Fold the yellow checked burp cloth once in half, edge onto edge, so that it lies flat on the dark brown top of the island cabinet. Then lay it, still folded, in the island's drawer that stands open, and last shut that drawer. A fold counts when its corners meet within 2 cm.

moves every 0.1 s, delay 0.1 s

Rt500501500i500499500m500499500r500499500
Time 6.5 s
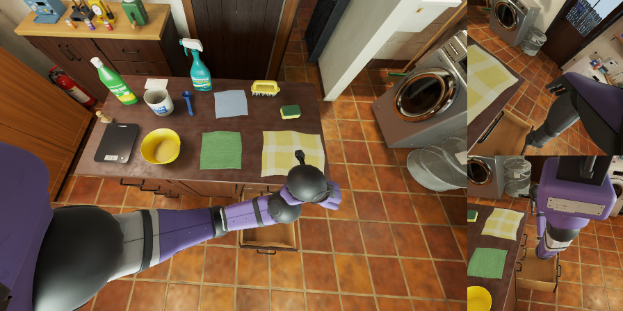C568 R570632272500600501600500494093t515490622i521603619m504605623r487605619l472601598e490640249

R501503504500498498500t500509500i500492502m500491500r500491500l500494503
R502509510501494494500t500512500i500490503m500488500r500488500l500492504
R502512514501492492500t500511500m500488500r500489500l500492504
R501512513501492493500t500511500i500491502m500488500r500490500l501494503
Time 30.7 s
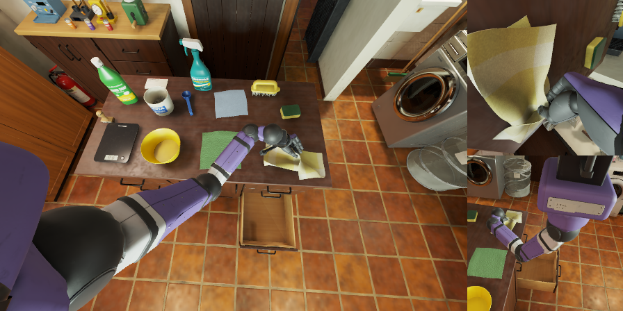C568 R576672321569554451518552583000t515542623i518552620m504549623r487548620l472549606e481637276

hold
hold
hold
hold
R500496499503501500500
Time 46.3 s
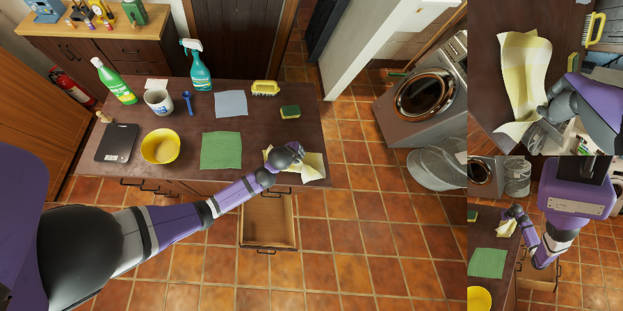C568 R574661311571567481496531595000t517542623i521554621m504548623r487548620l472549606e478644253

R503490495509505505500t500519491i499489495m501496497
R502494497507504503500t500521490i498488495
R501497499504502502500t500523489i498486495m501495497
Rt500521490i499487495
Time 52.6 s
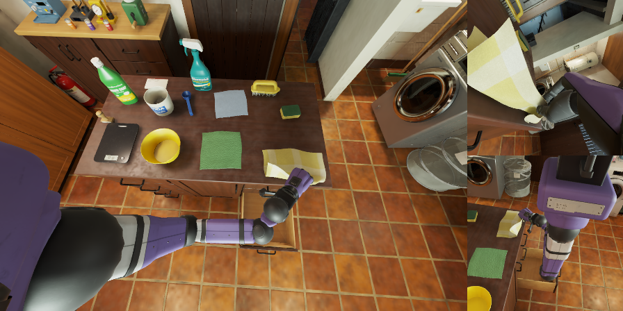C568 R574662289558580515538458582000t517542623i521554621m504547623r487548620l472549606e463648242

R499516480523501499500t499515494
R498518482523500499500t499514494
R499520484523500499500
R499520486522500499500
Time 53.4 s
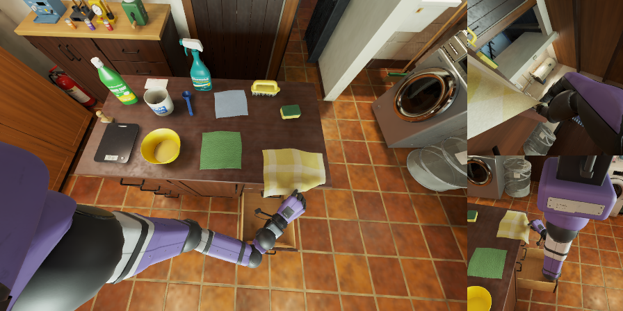C568 R573676277560555558538417541000t517541623i521553621m504547623r487548620l472549606e465647238

R500512502501500500500
R500508502
hold
R500502501
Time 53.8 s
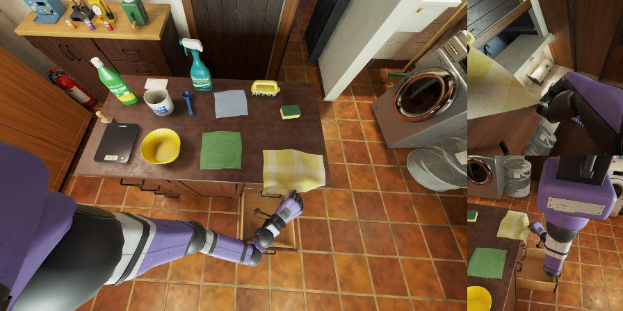C568 R573681277560553560537415538000t517541623i521553621m504547623r487548620l472549606e468647237

hold
hold
hold
hold
R500494502496500501500
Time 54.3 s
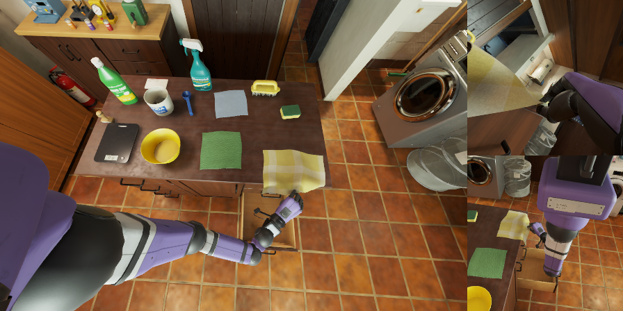C568 R573681278560553560537415538000t517541623i521553621m504547623r487548620l472549606e469647237

R500487505491500501500
R500481509487500501500
R501478510484500500500
R501476513481500501500
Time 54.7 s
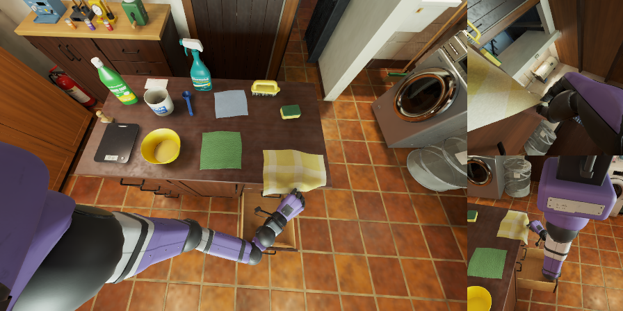C568 R573677279559560554538420547000t517541623i521553621m504547623r487548620l472549606e464647239

R501475516478500501500t499516494i499491497
R501477518476500501500t499514494
R502480519475500501500
R502483520475500501500
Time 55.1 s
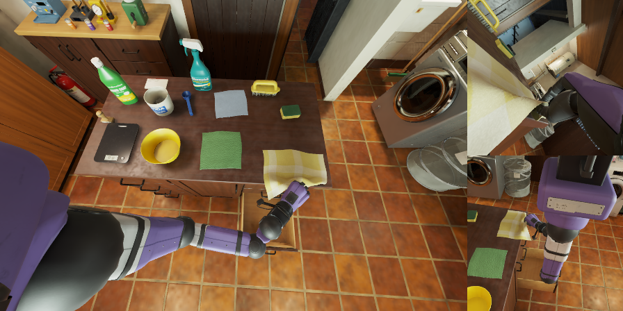C568 R573667285558574533539439569000t517542623i521554621m504547623r487548620l472549606e459648241

R502485521476500501500t500517493i499490496
R501489522476499501500t500514494i499491497
R501492523475499500500
R501496523477499500500t500516493i499489496
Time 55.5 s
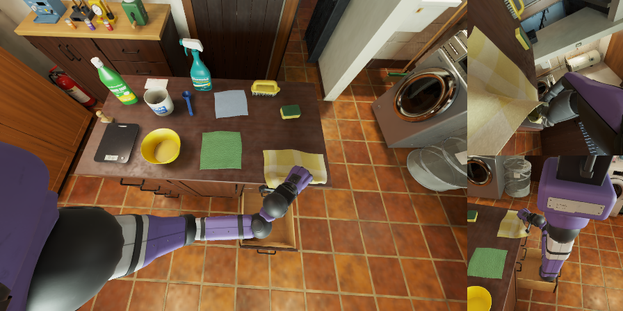C568 R574661294557582501539471587000t517542623i521554621m504547623r487548620l472549606e465647244

R500499523479498501500t500519492i499488496m501496498
R501501520482498501500t500516493i499490496m501497498
R501501518485498500500t500518492i499488496m501496498
R500503515486499500500t501521490i499487495
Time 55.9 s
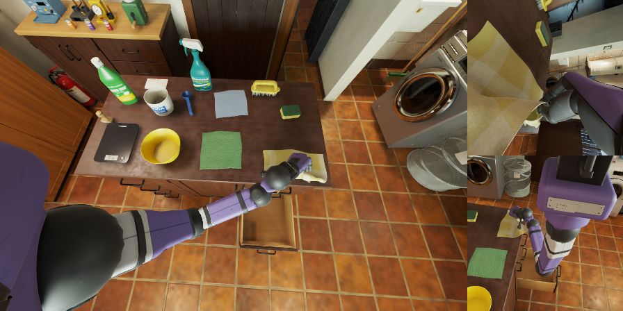C568 R575661302557580479537498593000t517542623i521554621m504547623r487548620l472549606e470646250

R500502514487499500500t501523489i499486494m500495497
R500503515487498500500t502525488i499485494m500494497
R501506514485498500500t502526487
R501508516484498499500i501484494
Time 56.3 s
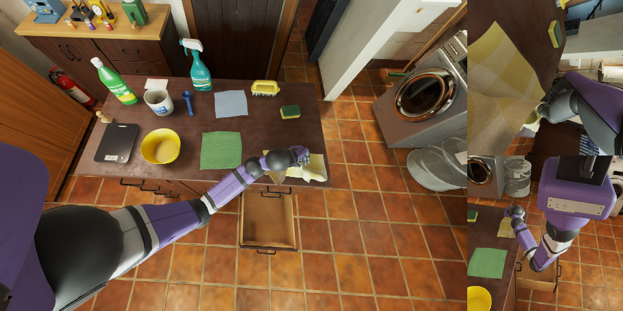C568 R574662307557576468535513593000t516543623i519554621m504547622r487548620l472549606e473645257

R501510518483497499500
R500513520480496499500
R500515522479495499500
R499517520481496499500
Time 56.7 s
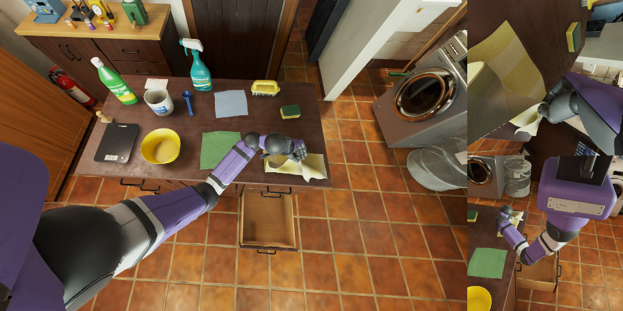C568 R575666314560565454530535589000t516543623i517554621m503547623r487548620l472549606e479640271

R500517514485497499500t502523489i503486495
R500515511489497499500t502521490i503487495m501495497
R500511507493498499500t501518492i502488496m501496498
R500506503t499513495i499491497m501498499
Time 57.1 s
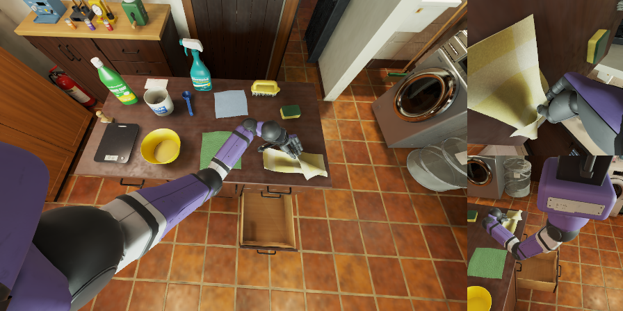C568 R574672321564551443526555579000t518543623i522554621m503547622r487548620l472549606e482634282

Rm501498499
hold
hold
hold
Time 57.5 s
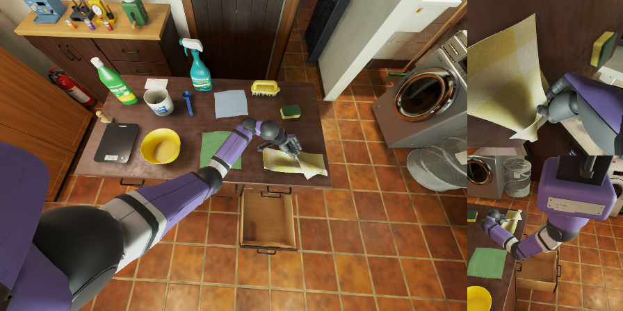C568 R575673321564551442526556579000t518543623i522554621m504547623r487548620l472549606e482634282

Rt498512495i498492497m500499499r500501500l500502501
Rt498502497i499500500m500506500r500507501l499508502
Rt498490499i499509502m500513501r500514501l499514502
Rt498486499i500511502m500515501r500515500l500515501
Rt499487500i500512502m501511500l501510500
Ri500506501m500509500r500507499l501505500
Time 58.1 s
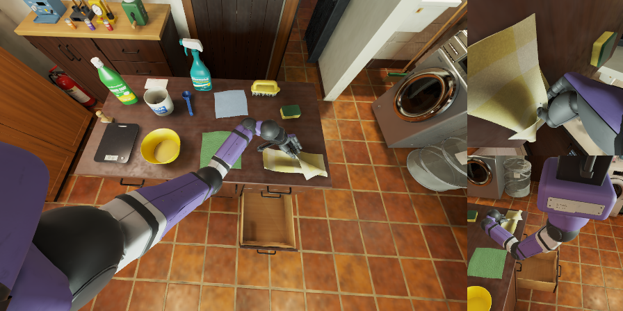C568 R575673321564551442526556579010t516535622i521561623m504559623r487560620l471562608e482634282

Rt500497500l501504500
Rm500503500
Rr500501500
hold
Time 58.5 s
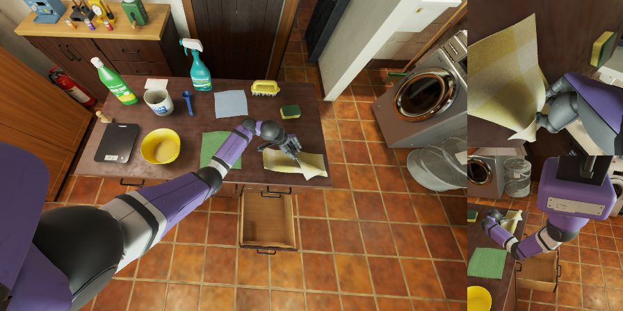C568 R575673321564551442526556579024t515528622i521567623m504567623r487567619l473570608e482634282

hold
Rt500501500
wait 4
R499499503
R498496509
R496491515
R495484517
R497477514
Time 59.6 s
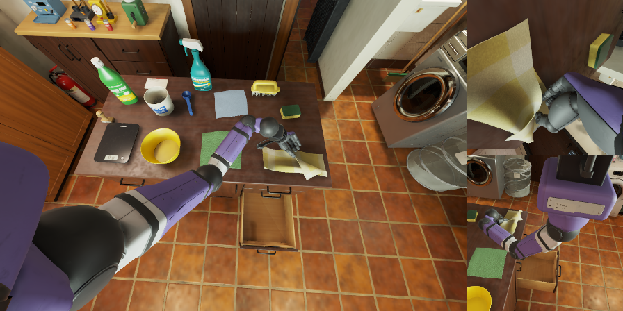C568 R574671324564550442527556579024t515528622i521567623m504567623r487567619l473570608e482633284

R503468506502501498500
R515468497507504496500
R532477487513506493500
R545485481517508491500
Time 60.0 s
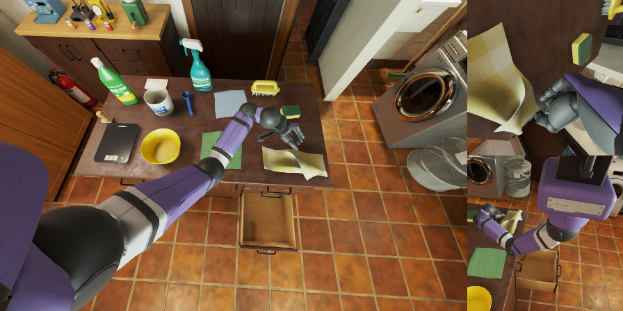C568 R575660328565551444530551581024t515528622i521567623m504567623r487567619l473570608e484630288

R548489478519508490500
R545489480521508490500
R540490478522506492500
R534490478523504493500
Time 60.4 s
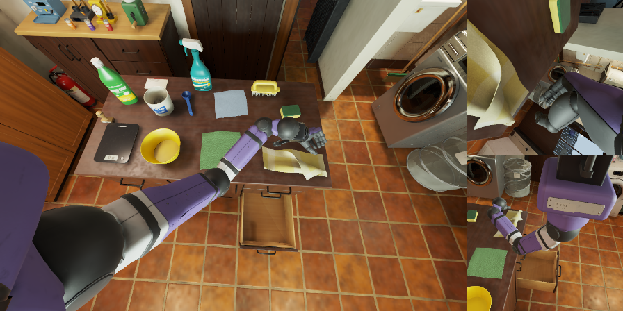C568 R596654319565558451546520586024t515528622i521567623m504567623r487567619l473570608e490634275

R528491478524503494500
R520492479525502496500
R512493480525501498500
R504495480525500501500
